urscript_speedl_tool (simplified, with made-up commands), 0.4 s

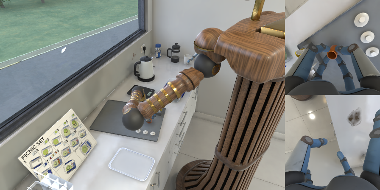R 581 933 1872, -1 100 -2, -7 2 100, 53, tips 0 -37 179, 146 0 158, 0 36 179, -146 0 157. L 31 1049 1193, 26 95 16, 3 16 -99, 30, tips 0 24 179, 25 0 179, 0 -25 178, -26 0 179. Base. Camera 1102, -1 57 82, 100 2 0

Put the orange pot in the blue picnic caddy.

right: speedl(in_tool([0.000, 0.000, 0.000, 0.00, 0.00, 0.00]), a=5)
right: rq_move(185)
right: set_thumb([0.000, 0.000, 0.000])
right: set_index([0.000, 0.000, 0.000])
right: set_middle([0.000, 0.000, 0.000])
right: set_ring([0.000, 0.000, 0.000])
left: speedl(in_tool([0.022, -0.013, -0.076, 0.00, 0.00, 0.00]), a=5)
left: rq_move(235)
left: set_thumb([0.000, 0.000, 0.000])
left: set_index([0.000, 0.000, 0.000])
left: set_middle([0.000, 0.000, 0.000])
left: set_ring([0.000, 0.000, 0.000])
set_base([0.000, 0.000, 0.000])
